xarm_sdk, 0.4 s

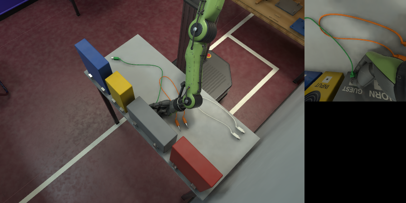R 159 -675 45, -71 -70 -13, 5 14 -99, 2, tips 16 34 123, 17 56 126, 6 45 63, -10 43 56. Camera 510 -955 1029, -34 27 -90, 68 74 -3
arm.set_servo_cartesian([158.8, -675.0, 44.9, -97.6, -3.9, 135.1])
arm.set_gripper_position(14)
arm.move_thumb(16.1, 34.1, 123.4)
arm.move_index(16.9, 56.5, 125.5)
arm.move_middle(6.3, 44.9, 62.5)
arm.move_ring(-10.2, 43.1, 55.6)

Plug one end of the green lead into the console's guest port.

arm.set_servo_cartesian([160.2, -681.4, 45.8, -98.2, -3.3, 135.6])
arm.set_gripper_position(0)
arm.move_thumb(18.1, 61.9, 111.1)
arm.move_index(21.3, 28.7, 111.3)
arm.move_middle(6.3, 45.0, 62.5)
arm.move_ring(-10.1, 42.3, 56.4)
